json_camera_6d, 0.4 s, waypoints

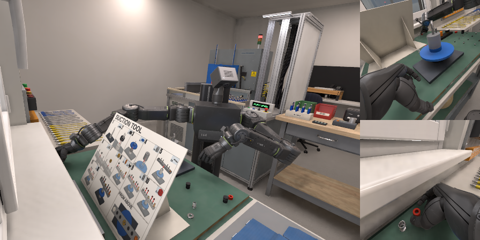R -540 195 793, -29 88 -38, -93 -17 33, 17, tips 13 19 104, 13 59 105, 5 37 63, -8 34 56, -18 33 50. L 119 190 869, -24 78 58, 89 -6 45, 38, tips 13 -5 105, 13 -73 105, 5 -37 62, -9 -34 55, -18 -32 50. Base. Camera 1273, 8 -96 -27
{"right": {"position": [-0.540, 0.195, 0.793], "rotation": [-0.226, -0.446, -0.866, -0.930, -0.165, 0.328], "gripper": 0.017, "thumb": [0.013, 0.019, 0.104], "index": [0.013, 0.059, 0.105], "middle": [0.005, 0.037, 0.063], "ring": [-0.008, 0.034, 0.056], "little": [-0.018, 0.033, 0.050]}, "left": {"position": [0.119, 0.190, 0.869], "rotation": [-0.387, -0.627, 0.677, 0.889, -0.059, 0.454], "gripper": 0.038, "thumb": [0.013, -0.005, 0.105], "index": [0.013, -0.073, 0.105], "middle": [0.005, -0.037, 0.062], "ring": [-0.009, -0.034, 0.055], "little": [-0.018, -0.032, 0.050]}, "base": [0.000, 0.000, 0.000]}

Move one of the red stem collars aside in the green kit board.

{"right": {"position": [-0.541, 0.201, 0.794], "rotation": [-0.225, -0.447, -0.866, -0.930, -0.167, 0.328], "gripper": 0.017, "thumb": [0.013, 0.019, 0.104], "index": [0.013, 0.059, 0.106], "middle": [0.005, 0.037, 0.063], "ring": [-0.008, 0.034, 0.056], "little": [-0.018, 0.033, 0.050]}, "left": {"position": [0.119, 0.189, 0.869], "rotation": [-0.387, -0.627, 0.677, 0.889, -0.059, 0.454], "gripper": 0.038, "thumb": [0.013, -0.004, 0.105], "index": [0.013, -0.073, 0.105], "middle": [0.005, -0.036, 0.062], "ring": [-0.009, -0.034, 0.055], "little": [-0.018, -0.032, 0.050]}, "base": [0.000, 0.000, 0.000]}
